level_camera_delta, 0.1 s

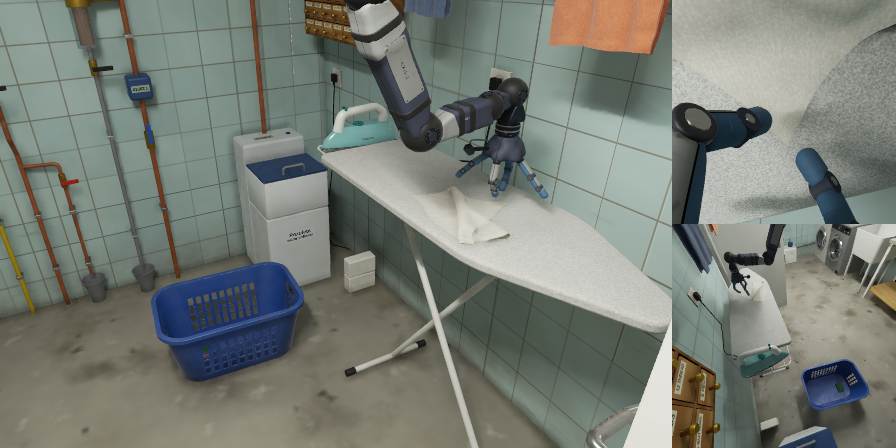R 417 539 1189, 1 100 0, 62 -1 79, 29, tips 0 -22 146, 115 0 129, 0 23 147, -115 0 129. Base. Camera 1466, -1 47 88, 100 2 0

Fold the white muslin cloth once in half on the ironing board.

R504512491499509501501t500499500i501500500m500501500r500500500 B500500500
